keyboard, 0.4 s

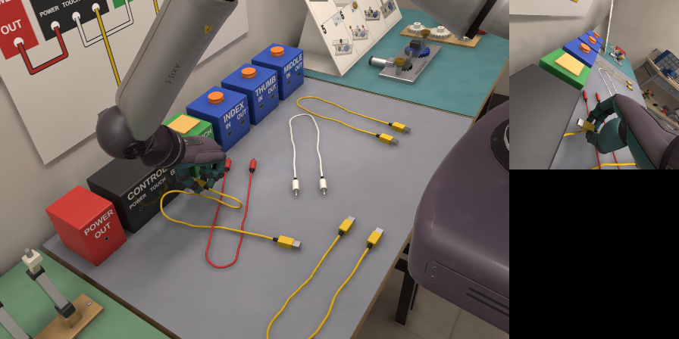R -141 546 624, 1 100 7, 66 -6 75, 8, tips 15 35 124, 25 59 125, 6 57 125, -10 43 56, -22 41 51. Base. Camera 1394, -5 64 77, 100 8 0

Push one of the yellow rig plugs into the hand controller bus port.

> a5 w2 x8
